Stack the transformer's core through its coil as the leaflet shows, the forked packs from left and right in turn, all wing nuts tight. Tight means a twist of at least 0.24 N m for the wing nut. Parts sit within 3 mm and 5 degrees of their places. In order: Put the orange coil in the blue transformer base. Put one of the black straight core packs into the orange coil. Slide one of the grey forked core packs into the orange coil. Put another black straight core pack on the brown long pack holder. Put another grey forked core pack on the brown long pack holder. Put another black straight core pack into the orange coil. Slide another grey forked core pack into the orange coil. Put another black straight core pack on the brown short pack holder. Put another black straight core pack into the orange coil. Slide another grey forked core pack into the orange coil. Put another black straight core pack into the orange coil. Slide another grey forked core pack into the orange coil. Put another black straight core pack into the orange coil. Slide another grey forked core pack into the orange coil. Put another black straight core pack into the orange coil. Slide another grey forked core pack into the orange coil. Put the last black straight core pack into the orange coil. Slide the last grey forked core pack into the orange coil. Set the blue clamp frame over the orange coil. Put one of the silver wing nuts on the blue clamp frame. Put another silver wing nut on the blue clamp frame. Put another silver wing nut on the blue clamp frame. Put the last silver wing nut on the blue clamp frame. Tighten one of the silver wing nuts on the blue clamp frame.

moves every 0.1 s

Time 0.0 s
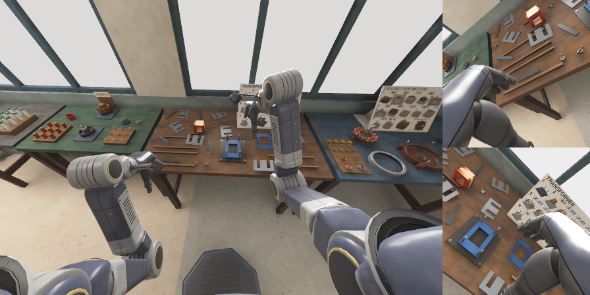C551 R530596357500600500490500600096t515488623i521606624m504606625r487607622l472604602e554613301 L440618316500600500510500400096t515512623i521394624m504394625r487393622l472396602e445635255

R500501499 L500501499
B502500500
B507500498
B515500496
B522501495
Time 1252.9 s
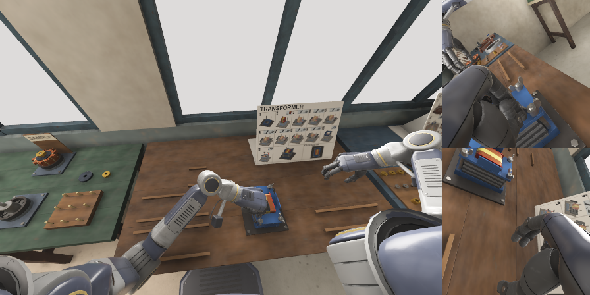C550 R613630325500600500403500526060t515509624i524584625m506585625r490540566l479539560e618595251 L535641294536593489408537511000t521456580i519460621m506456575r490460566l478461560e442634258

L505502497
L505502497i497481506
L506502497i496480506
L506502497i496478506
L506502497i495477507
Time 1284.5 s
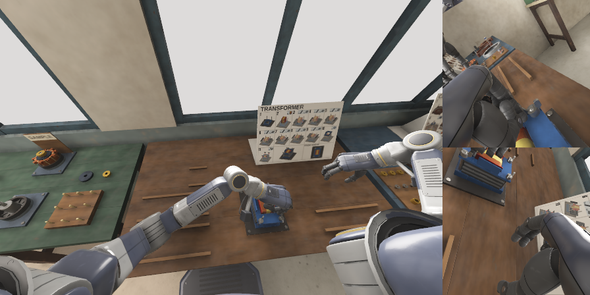C549 R614627324501600500403501526060t515509624i524584625m506585625r490540566l479539560e620592251 L556638296535593487408537515000t521457581i519463620m506456575r490460566l478461560e450624277

L511502500500507500500
L512502500501507499500
L512502500501508499500
L512502500500507499500
L512502500500505500500
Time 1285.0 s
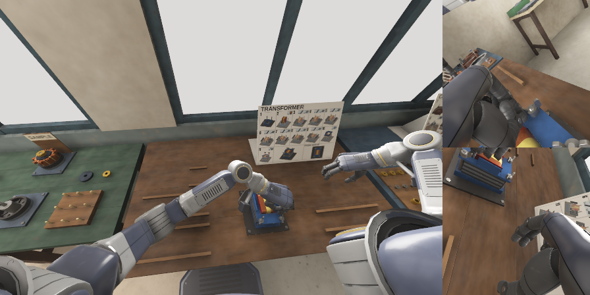C549 R615626324501600500403501526060t515509624i524584625m506585625r490540566l479539560e620592251 L557638295533592481412537529000t521457581i519463620m506456575r490460566l478461560e453620282

hold
hold
L510502500501499499500
hold
hold
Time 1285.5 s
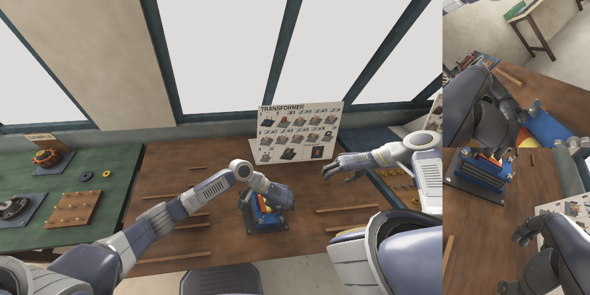C549 R615626324501600500403501526060t515509624i524584625m506585625r490540566l479539560e620592251 L557638295533593481412537531000t521457581i519463620m506456575r490460566l478461560e454620282

hold
L505502499
L500502499
L496502498i493460507
L494501497
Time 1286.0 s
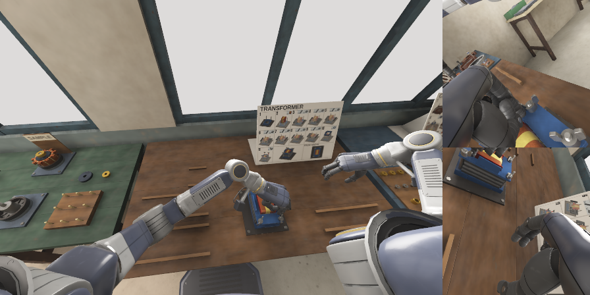C550 R613630325500600500403500526060t515509624i524584625m506585625r490540566l479539560e618595251 L552641296533593481412537530000t521456580i517452625m506456575r490460566l478461560e450624281

L497499496i494465504
L501495495
L503490495i495470502
L503486495500501499500
L499487496500504500500i495472502
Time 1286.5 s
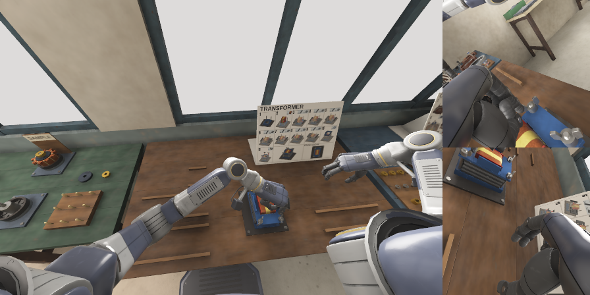C550 R613630324500600500403500526060t515509624i524584625m506585625r490540566l479539560e618595251 L551638296532593481412537531000t521456580i516442627m506456575r490460566l478461560e448624281

L495491497501508500500i496476502e500490513
L488497499501512501500i501506499
L482499500501515502500i503521497
L480501499501517502500i503521497
L480501499502517502500i502512497
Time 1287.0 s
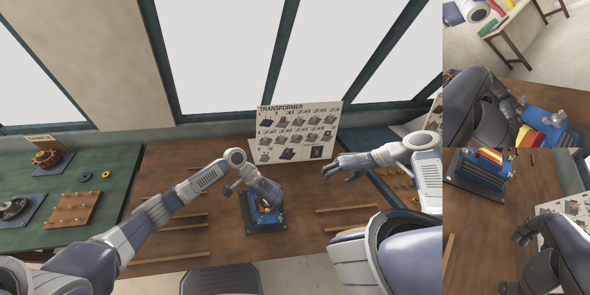C550 R613630325500600500403500526060t515509624i524584625m506585625r490540566l479539560e617595251 L542637296524594476423534554000t521456580i517449625m506456575r490460566l478461560e448619288

L481501498502517502500
L482501498502516503500
L485501498501513503500
L489501499501510501500
L493501499
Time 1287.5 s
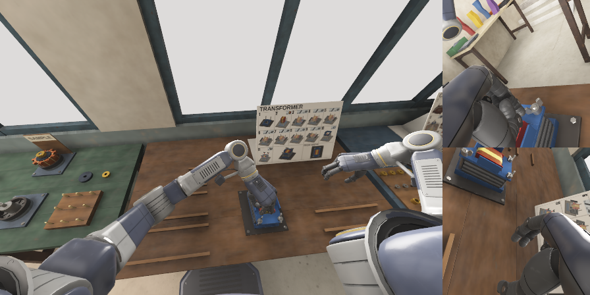C550 R613630324500600500403500526060t515509624i524584625m506585625r490540566l479539560e617595251 L535637295515595474437530572000t521456580i517452624m506456575r490460566l478461560e449615292

L497501499500502501500
hold
L500501499500500500500
hold
L500503499
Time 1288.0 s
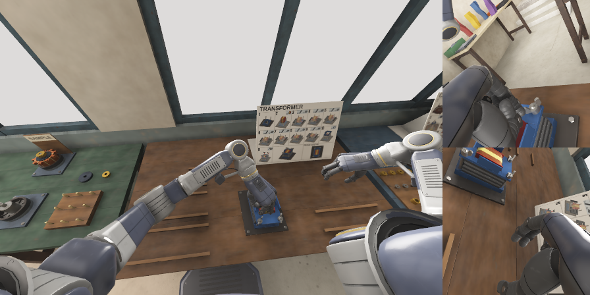C550 R613630324500600500403500526060t515509624i524584625m506585625r490540566l479539560e617595251 L534637295514595474437529572000t521456580i517452624m506456575r490460566l478461560e450615293

L500505498
L500507498
L499507498
L499506498
L500506499
